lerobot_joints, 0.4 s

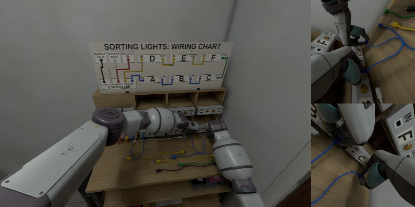R joints 39 20 -4 90 -1 -72 -2, 802 -426 57, 8 -38 -92, 99 -3 10, 2, tips 22 42 153, 24 74 155, 9 56 79. L joints 94 1 -108 59 66 -23 -8, 848 -268 60, 49 4 -87, -20 98 -7, 0, tips 23 -45 153, 25 -74 155, 9 -56 79. Torso joints 539. Base. Head 0 29. Camera 156 0 694, 88 0 -48, 0 -100 0
{"right_j1.pos": 38.7, "right_j2.pos": 20.3, "right_j3.pos": -4.1, "right_j4.pos": 90.2, "right_j5.pos": -1.0, "right_j6.pos": -72.2, "right_j7.pos": -1.8, "right_grip.pos": 1, "right_thumb_x.pos": 21.6, "right_thumb_y.pos": 42.5, "right_thumb_z.pos": 153.0, "right_index_x.pos": 23.9, "right_index_y.pos": 73.7, "right_index_z.pos": 154.6, "right_middle_x.pos": 8.5, "right_middle_y.pos": 55.6, "right_middle_z.pos": 78.5, "left_j1.pos": 93.9, "left_j2.pos": 0.6, "left_j3.pos": -108.3, "left_j4.pos": 59.4, "left_j5.pos": 65.9, "left_j6.pos": -22.8, "left_j7.pos": -7.9, "left_grip.pos": 0, "left_thumb_x.pos": 23.4, "left_thumb_y.pos": -44.6, "left_thumb_z.pos": 152.5, "left_index_x.pos": 24.6, "left_index_y.pos": -73.9, "left_index_z.pos": 155.4, "left_middle_x.pos": 9.0, "left_middle_y.pos": -55.9, "left_middle_z.pos": 78.8, "t1.pos": 539.1, "forward.pos": 0.0, "left.pos": 0.0, "turn_left.pos": 0.0, "pan.pos": -0.1, "tilt.pos": 28.7}

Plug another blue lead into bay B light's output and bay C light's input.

{"right_j1.pos": 38.7, "right_j2.pos": 20.2, "right_j3.pos": -4.1, "right_j4.pos": 90.2, "right_j5.pos": -1.0, "right_j6.pos": -72.3, "right_j7.pos": -1.7, "right_grip.pos": 0, "right_thumb_x.pos": 23.7, "right_thumb_y.pos": 53.3, "right_thumb_z.pos": 149.9, "right_index_x.pos": 25.0, "right_index_y.pos": 63.4, "right_index_z.pos": 151.5, "right_middle_x.pos": 8.5, "right_middle_y.pos": 55.6, "right_middle_z.pos": 78.6, "left_j1.pos": 93.8, "left_j2.pos": 0.8, "left_j3.pos": -108.1, "left_j4.pos": 60.0, "left_j5.pos": 64.0, "left_j6.pos": -23.2, "left_j7.pos": -6.2, "left_grip.pos": 0, "left_thumb_x.pos": 25.2, "left_thumb_y.pos": -73.6, "left_thumb_z.pos": 140.5, "left_index_x.pos": 29.8, "left_index_y.pos": -41.8, "left_index_z.pos": 141.3, "left_middle_x.pos": 9.0, "left_middle_y.pos": -55.9, "left_middle_z.pos": 78.9, "t1.pos": 539.1, "forward.pos": -0.1, "left.pos": 0.0, "turn_left.pos": 0.0, "pan.pos": -0.1, "tilt.pos": 28.7}
